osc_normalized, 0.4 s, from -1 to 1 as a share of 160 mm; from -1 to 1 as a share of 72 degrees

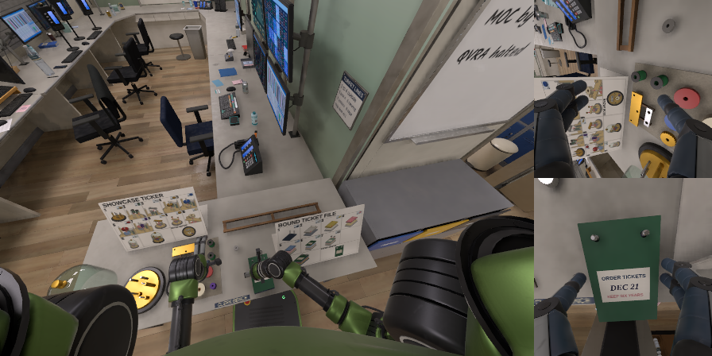R 241 12 64, 12 3 -99, 16 -99 -1, 104, tips 0 -61 145, 12 60 147, -12 60 147. L 325 242 176, 70 7 -71, -71 -6 -70, 98, tips 0 58 145, 12 -57 146, -12 -57 147. Base. Camera 103 -7 989, 59 -5 -81, -9 -100 0

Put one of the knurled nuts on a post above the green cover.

[0.009, 0.013, 0.149, 0.006, -0.014, 0.042, -0.66, 0.000, 0.000, 0.000, 0.000, 0.000, 0.000, 0.000, 0.000, 0.000, 0.000, 0.000, 0.000, 0.000, 0.000, 0.000, -0.56, 0.000, 0.000, 0.000, 0.000, 0.000, 0.000, 0.000, 0.000, 0.000, 0.000, 0.000, 0.000]
